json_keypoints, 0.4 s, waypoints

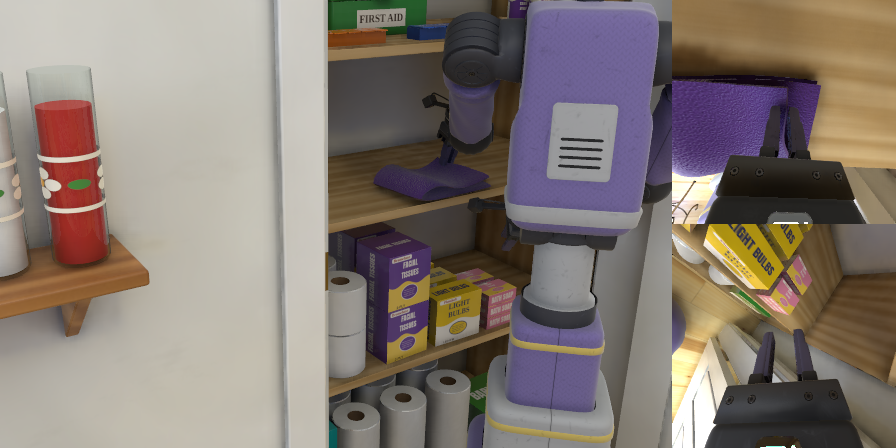R 361 82 787, 59 25 -77, 78 9 62, 21. L 471 224 925, 24 24 -94, 68 -73 -1, 9. Camera -1143 121 1357, 92 20 -34, 22 -98 0
{"right": {"points": [290.2, 51.7, 879.5, 344.8, 80.0, 774.4, 377.0, 83.8, 800.3]}, "left": {"points": [441.3, 195.4, 1038.2, 480.4, 213.4, 925.3, 460.8, 234.4, 925.5]}}

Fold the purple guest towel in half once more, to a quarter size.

{"right": {"points": [290.3, 51.9, 879.4, 344.9, 80.2, 774.3, 377.1, 84.0, 800.2]}, "left": {"points": [448.6, 189.2, 1035.9, 486.6, 208.5, 923.1, 469.9, 226.4, 923.2]}}
